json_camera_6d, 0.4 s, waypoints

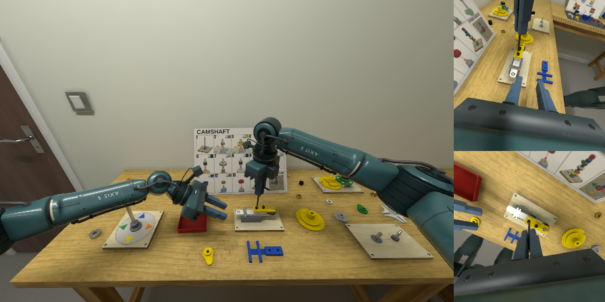R 107 131 496, 0 89 46, 73 -31 60, 4. L -13 188 476, 85 47 25, 1 46 -89, 30. Base. Camera 1311, 0 -89 -46
{"right": {"position": [0.107, 0.131, 0.496], "rotation": [-0.679, -0.340, 0.651, 0.734, -0.308, 0.605], "gripper": 0.004}, "left": {"position": [-0.013, 0.188, 0.476], "rotation": [0.530, -0.755, -0.386, 0.010, 0.461, -0.887], "gripper": 0.030}, "base": [0.000, 0.000, 0.000]}

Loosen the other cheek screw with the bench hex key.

{"right": {"position": [0.106, 0.133, 0.497], "rotation": [-0.517, -0.395, 0.759, 0.856, -0.233, 0.462], "gripper": 0.000}, "left": {"position": [-0.013, 0.188, 0.476], "rotation": [0.530, -0.755, -0.386, 0.010, 0.461, -0.887], "gripper": 0.030}, "base": [0.000, 0.000, 0.000]}
